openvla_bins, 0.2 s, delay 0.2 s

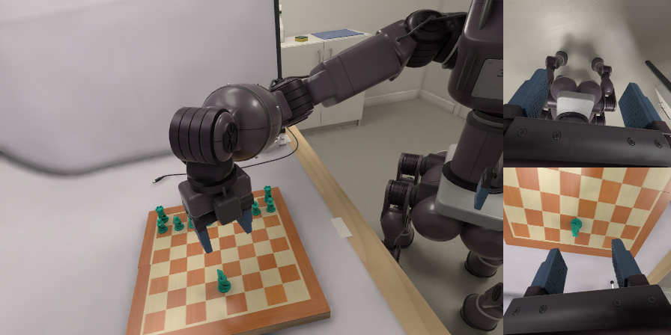R -44 103 448, 10 83 55, 86 -34 37, 60. L 468 72 485, 10 82 56, -82 -25 52, 94. Camera 476, -10 -83 -55

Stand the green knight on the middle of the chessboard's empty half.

131 124 129 128 128 128 163 128 128 128 128 128 128 255
